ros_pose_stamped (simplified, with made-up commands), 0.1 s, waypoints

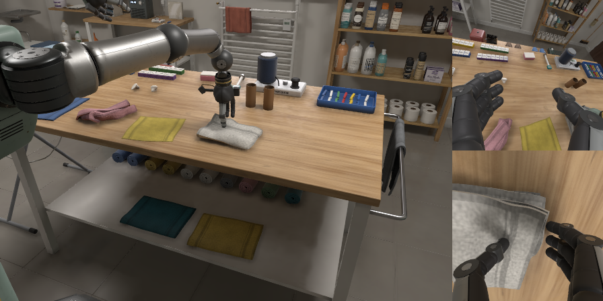R 731 -356 882, 10 -1 -99, 97 22 10, 56, tips 0 -38 145, 23 36 147, 0 36 146, -23 36 147. L 737 77 1246, 81 -20 -55, -10 -97 20, 76, tips 0 48 145, 23 -46 147, 0 -46 147, -23 -46 147. Camera -398 -818 1466, 80 32 -51, 37 -93 -1
right_pose: {position: {x: 0.7314, y: -0.3564, z: 0.8818}, orientation: {x: 0.622, y: 0.781, z: 0.029, w: 0.041}}
right_gripper: {position: 0.0556}
right_thumb: {thumb_x: 0.0000, thumb_y: -0.0377, thumb_z: 0.1448}
right_index: {index_x: 0.0230, index_y: 0.0361, index_z: 0.1468}
right_middle: {middle_x: 0.0000, middle_y: 0.0356, middle_z: 0.1464}
right_ring: {ring_x: -0.0230, ring_y: 0.0357, ring_z: 0.1466}
left_pose: {position: {x: 0.7374, y: 0.0772, z: 1.2457}, orientation: {x: 0.880, y: 0.002, z: 0.462, w: 0.112}}
left_gripper: {position: 0.0757}
left_thumb: {thumb_x: 0.0000, thumb_y: 0.0478, thumb_z: 0.1451}
left_index: {index_x: 0.0230, index_y: -0.0457, index_z: 0.1466}
left_middle: {middle_x: 0.0000, middle_y: -0.0456, middle_z: 0.1468}
left_ring: {ring_x: -0.0230, ring_y: -0.0457, ring_z: 0.1468}

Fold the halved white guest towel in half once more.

right_pose: {position: {x: 0.7370, y: -0.3557, z: 0.8836}, orientation: {x: 0.631, y: 0.772, z: 0.052, w: 0.049}}
right_gripper: {position: 0.0557}
right_thumb: {thumb_x: 0.0000, thumb_y: -0.0374, thumb_z: 0.1443}
right_index: {index_x: 0.0230, index_y: 0.0362, index_z: 0.1467}
right_middle: {middle_x: 0.0000, middle_y: 0.0357, middle_z: 0.1464}
right_ring: {ring_x: -0.0230, ring_y: 0.0358, ring_z: 0.1465}
left_pose: {position: {x: 0.7368, y: 0.0774, z: 1.2460}, orientation: {x: 0.880, y: 0.004, z: 0.462, w: 0.111}}
left_gripper: {position: 0.0755}
left_thumb: {thumb_x: 0.0000, thumb_y: 0.0475, thumb_z: 0.1451}
left_index: {index_x: 0.0230, index_y: -0.0454, index_z: 0.1468}
left_middle: {middle_x: 0.0000, middle_y: -0.0454, middle_z: 0.1468}
left_ring: {ring_x: -0.0230, ring_y: -0.0454, ring_z: 0.1468}
